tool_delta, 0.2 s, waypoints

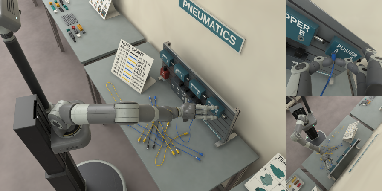R 347 1238 938, 90 26 34, 43 -51 -75, 6, tips 0 -17 158, 30 94 176, 0 12 161, -30 94 176. Base. Camera 1515, -2 76 64, 100 2 0

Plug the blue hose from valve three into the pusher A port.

R506499511500502500494t500522484i500499500m500467474r500500500 B500500500
